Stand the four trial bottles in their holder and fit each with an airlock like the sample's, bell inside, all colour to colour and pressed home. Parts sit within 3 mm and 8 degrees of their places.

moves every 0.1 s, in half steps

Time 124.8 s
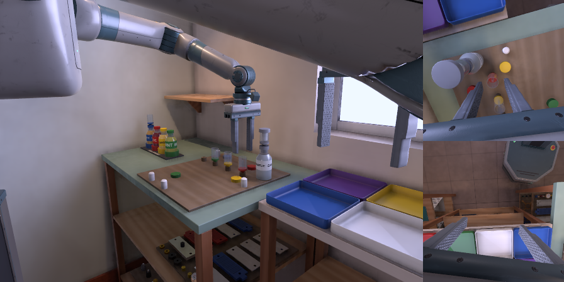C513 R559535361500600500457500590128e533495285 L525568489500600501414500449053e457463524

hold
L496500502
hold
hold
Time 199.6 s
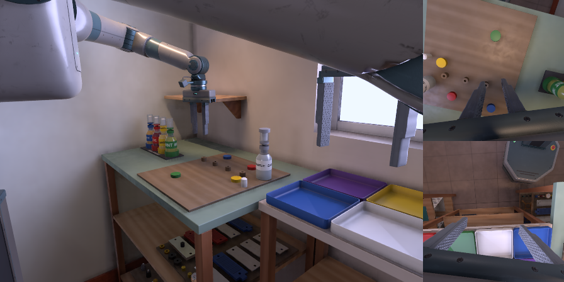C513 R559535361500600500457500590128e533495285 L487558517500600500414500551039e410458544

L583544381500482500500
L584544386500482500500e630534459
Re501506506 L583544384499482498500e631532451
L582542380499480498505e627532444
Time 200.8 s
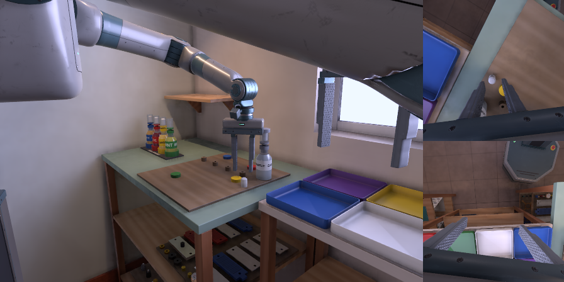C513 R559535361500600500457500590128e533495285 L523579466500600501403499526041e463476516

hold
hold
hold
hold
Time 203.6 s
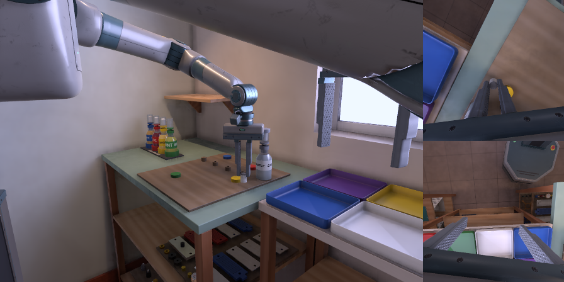C513 R559535361500600500457500590128e533495285 L523581467500600501404500526020e463479515

L455416559500510500500e452442554
L437424585500516500500e429444566
L424432603498520501500e407444576
L416440614498520501500
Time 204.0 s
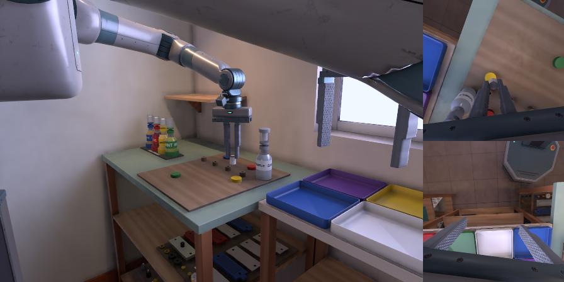C513 R559535361500600500457500590128e533495285 L513569480501600500406501535020e453469526

L414444618498520501500
L414446618501520502500
L413448616501520502500
L413446616501520502500e380464547
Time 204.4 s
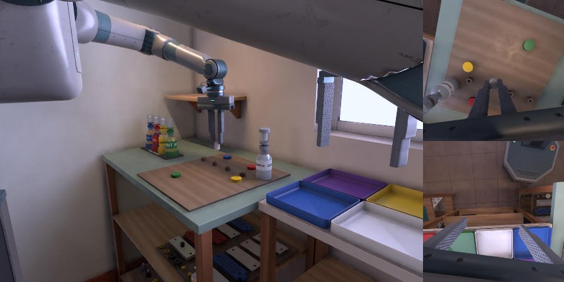C513 R559535361500600500457500590128e533495285 L500561500501600500411501545020e433462537

L412446614501522502500e377464542
L413444616501522502500e379464532
L414448613501520502500e380476527
L414448613500520500500e381480520
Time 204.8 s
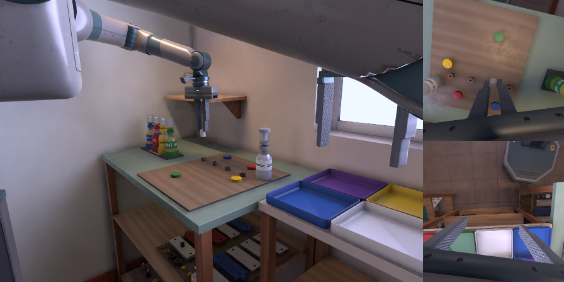C513 R559535361500600500457500590128e533495285 L486552518501600500417500555020e412457544

L413448612500520500500e384486513
L407450613501520502500e386486508
L402450613501520502500
L402450613501520502500
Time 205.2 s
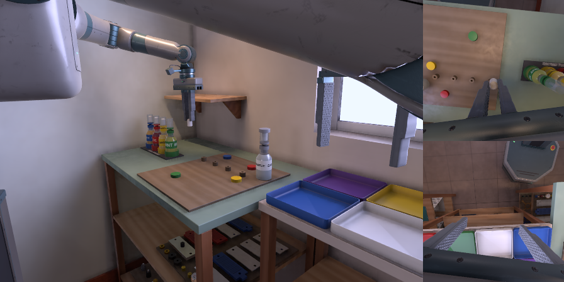C513 R559535361500600500457500590128e533495285 L471544537500600500424500564020e392455545

L407452613500522500500
L412450610500522500500
L414450609501522502500
L415454611501522502500
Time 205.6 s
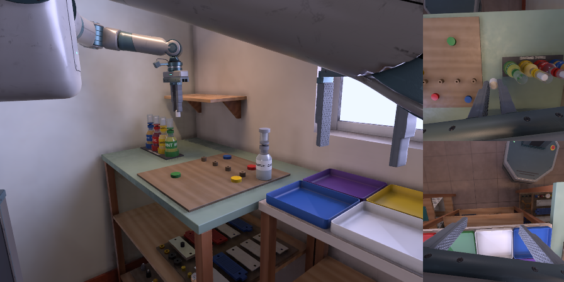C513 R559535361500600500457500590128e533495285 L459537553501600500431501572020e375455544

L415464608501522502500
L433496589501516502500
L450526564503510501500
L474532535
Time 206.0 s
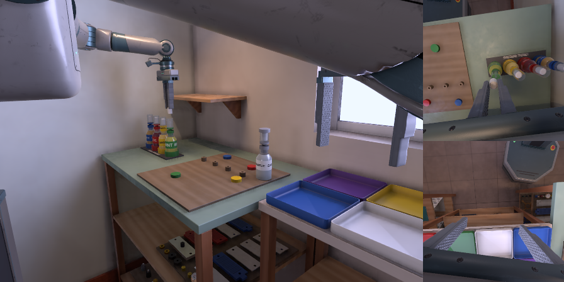C513 R558535361500600500457500590128e533495285 L447536569500600499439501579020e367456543

hold
hold
hold
hold
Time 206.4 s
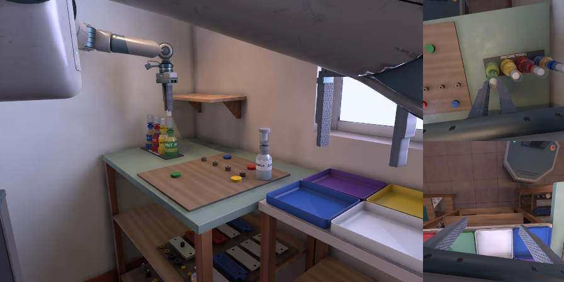C513 R559535361500600500457500590128e533495285 L446538571500600500439500579020e366457542

hold
hold
L500498496
L502498495
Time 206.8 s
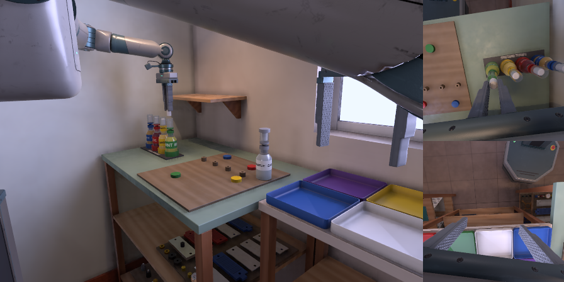C513 R559535361500600500457500590128e533495285 L446538570500600500439500579020e366457542

hold
hold
hold
hold
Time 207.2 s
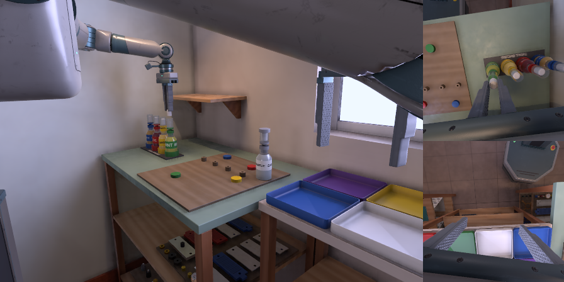C513 R559535361500600500457500590128e533495285 L446538570500600500439500579020e367457542

L500506496
L499516494
L499526494
L500530496
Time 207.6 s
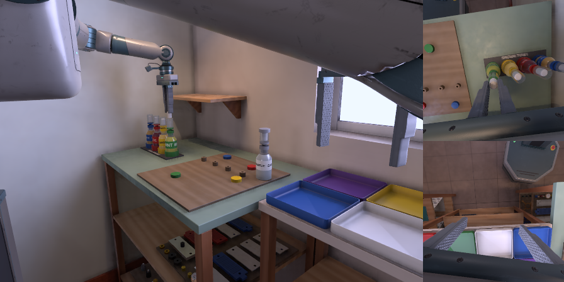C513 R559535361500600500457500590128e533495285 L446541570500600500439500579020e367457543

Re502500504 L498534496e514498504
L498534496
L498524496
hold
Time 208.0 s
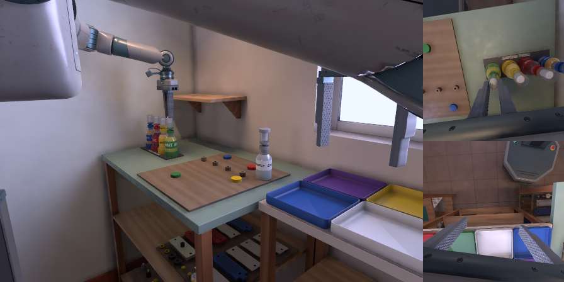C513 R559535361500600500457500590128e533495285 L446546570500600500439500579020e368457543

hold
hold
hold
L498498496500500500517
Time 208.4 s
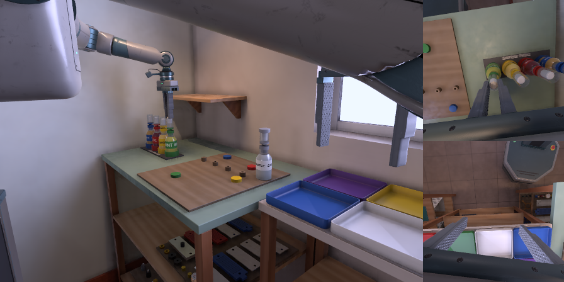C513 R559535361500600500457500590128e533495285 L446547570500600500439500579020e368457543

hold
hold
L499496498
hold
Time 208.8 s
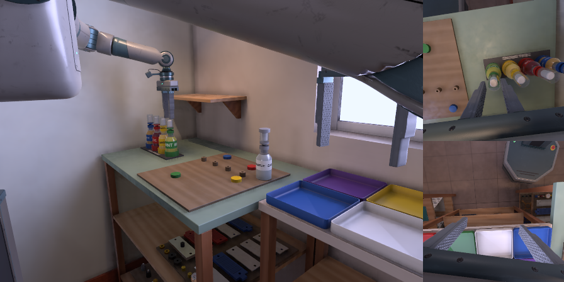C513 R559535361500600500457500590128e533495285 L446547569500600500439500579037e368457543

hold
hold
L508474489
L520454478500498500504
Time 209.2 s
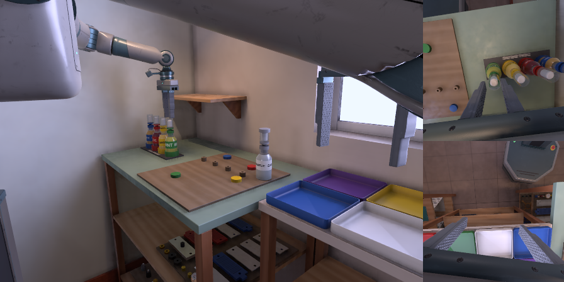C513 R559535361500600500457500590128e533495285 L447545569500600500439500579037e368457543

L538458465502494499500
L556482456504488498503
L570508448505476497500
L576526443507466496503
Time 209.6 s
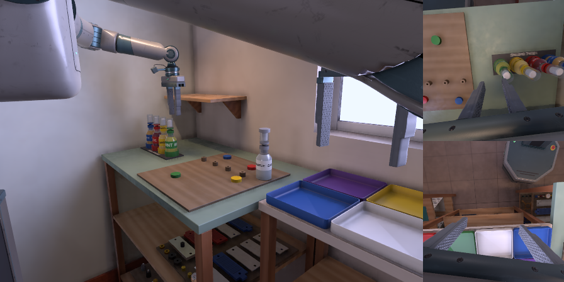C513 R559535361500600500457500590128e533495285 L456543562501600502432499574045e373456544

L584544436507462496500
L589556433509460495503e596506509
L594564430509460495500e609506507
L598566433508460493503
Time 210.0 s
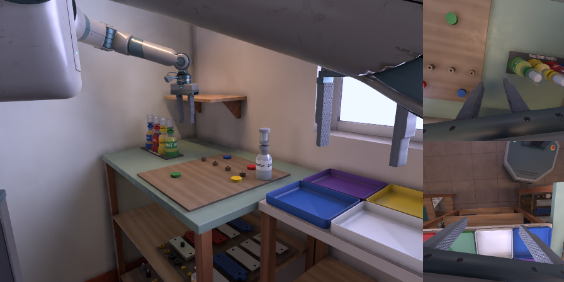C513 R559535361500600500457500590128e533495285 L471552552502600507418497557051e387457545

L600564436508460493500
L598562442510458492503
L598562453510458492500
L599566464508460493500
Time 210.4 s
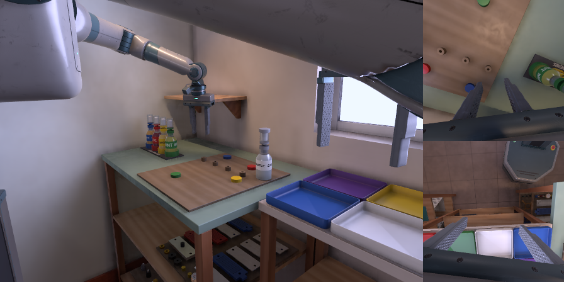C513 R559535361500600500457500590128e533495285 L487563544502599513407497536053e405460545

L602568478508464493500e631538472
L606570494506468494505
L604568516509468495500
L598564533509468495500
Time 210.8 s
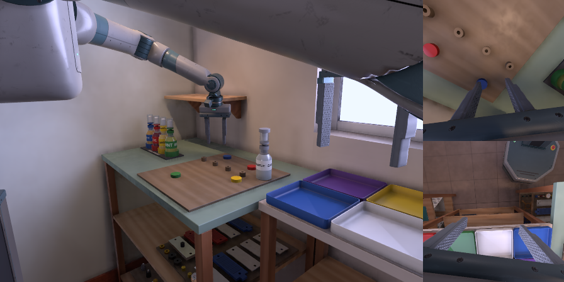C513 R559535361500600500457500590128e533495285 L504574543501599517402498517058e425467540

L578558539507472496500
L559550536504480495500
L534532525
hold
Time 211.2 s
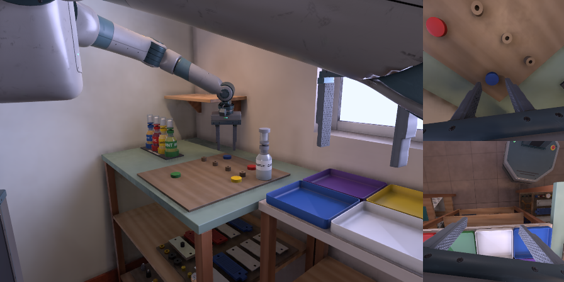C513 R559535361500600500457500590128e533495285 L513582549501598519400499506058e438474534

hold
hold
L498498501502500499500
hold
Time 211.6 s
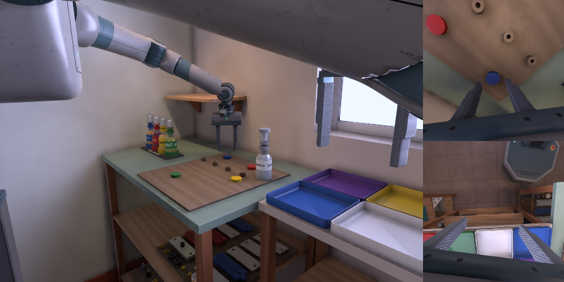C513 R559535361500600500457500590128e533495285 L514583549501598520400500506058e438475534

hold
hold
hold
hold
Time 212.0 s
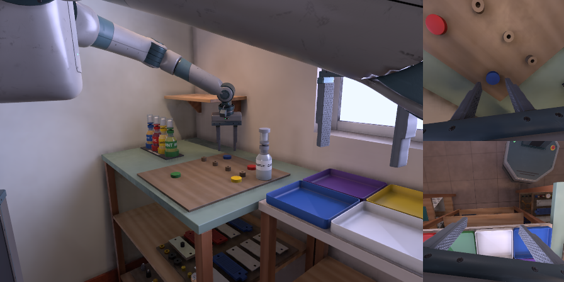C513 R559535361500600500457500590128e533495285 L514583549501598520400500506058e438475534

L498498501
L496498502
hold
hold
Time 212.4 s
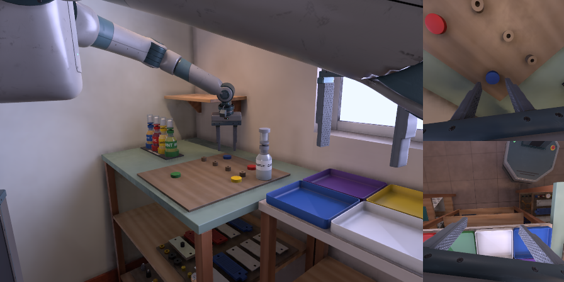C513 R559535361500600500457500590128e533495285 L513583549501598520400500506058e438475534

L499516498
L500534496e524520485
L500544496
L499542498
